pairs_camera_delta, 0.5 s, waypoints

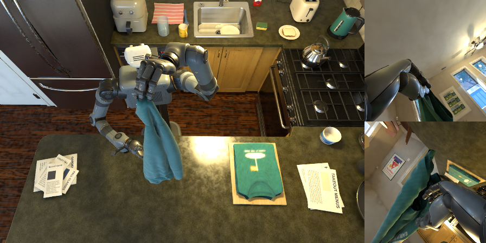R -187 159 1112, 50 -12 -86, 72 61 33, 54, tips 17 13 124, 27 84 125, 6 85 124, -13 40 66. L -112 -71 584, -35 92 -18, 11 23 97, 0, tips 12 -40 122, 24 -47 124, 6 -58 125, -13 -48 119. Base. Camera 1459, -1 -46 -89

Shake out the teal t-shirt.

R: position x=+39 y=+4 z=-39 rotation rx=-1.3 ry=+2.1 rz=-1.0 grip=+6 thumb thumb_x=+0 thumb_y=-5 thumb_z=+0 index index_x=+0 index_y=+1 index_z=+0 middle middle_x=+0 middle_y=+0 middle_z=+1 ring ring_x=+0 ring_y=+0 ring_z=+1 | L: position x=+0 y=-1 z=+0 rotation rx=-0.1 ry=+0.1 rz=+0.1 thumb thumb_x=+11 thumb_y=-37 thumb_z=-21 index index_x=-2 index_y=+23 index_z=-13 middle middle_x=+0 middle_y=+12 middle_z=-6 ring ring_x=+0 ring_y=+0 ring_z=+0
